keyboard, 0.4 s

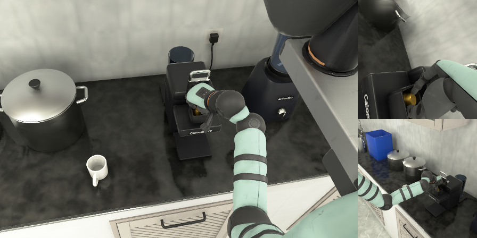R 118 786 648, 18 92 35, -74 -11 66, 12, tips 16 25 124, 22 60 126, 5 44 70, -11 41 62, -27 38 56. Camera 1026, 5 80 60, 100 -7 0

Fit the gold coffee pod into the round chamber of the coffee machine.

> z2 thumb 0 -4 0 index 0 4 1 middle 0 0 -1 ring 0 0 -1 little 0 0 -1
